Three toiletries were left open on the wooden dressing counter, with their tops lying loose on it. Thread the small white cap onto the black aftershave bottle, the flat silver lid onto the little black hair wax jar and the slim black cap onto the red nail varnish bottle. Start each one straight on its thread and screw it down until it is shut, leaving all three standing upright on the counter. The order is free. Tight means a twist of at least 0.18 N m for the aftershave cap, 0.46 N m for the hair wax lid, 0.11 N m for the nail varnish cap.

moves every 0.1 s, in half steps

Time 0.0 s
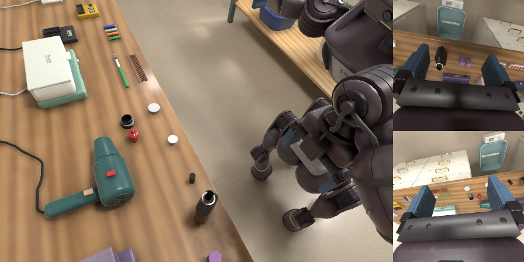C555 R539579413499600499542500409094e532574489 L561602303499600501542501409094e603594239

R500500500500500500460 L500500500500500500468
R497506492500500500460e498500497 L498500491500516500500e512486493
R489516483500500500460e493500491 L497500477500544500500
R479528468e485502484 L494502461499568508500
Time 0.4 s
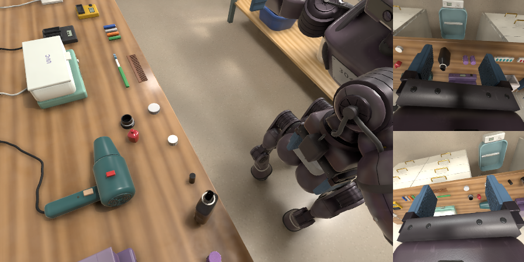C555 R538581411499600500542500409081e531574488 L560602300499600501524501403076e605593237

R471540457500500500461e479504476 L491506453499582518500
R463550447e474506470 L489508450501582533500
R455560441e465520459 L484508451506574546500
R452564436e462524456 L482508455512562557500
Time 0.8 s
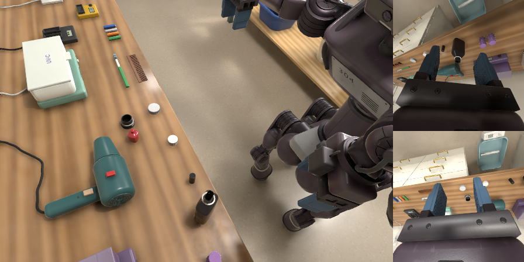C555 R530591400500600500542500409050e525576482 L557603290476597510470502405062e618598232

R458558441e466522458 L484506464518546558500
R465550449e472520461 L487508474522532554500
R468546454e473524463 L488506479524526550500e597552490
R468544454 L491504482526522548500e586566498
